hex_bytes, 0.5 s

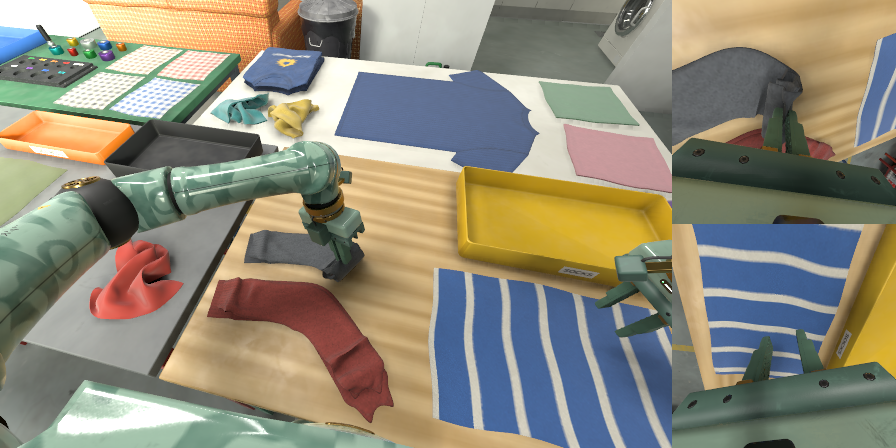R 421 424 156, 0 100 0, -14 0 99, 33. L 14 495 306, 24 95 -17, 76 -30 -58, 6. Base. Head 10 52. Camera 1405, 0 79 62, 100 0 0

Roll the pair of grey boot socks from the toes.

800800800800800800B338056D97C24EB8576F7F34800800800800800
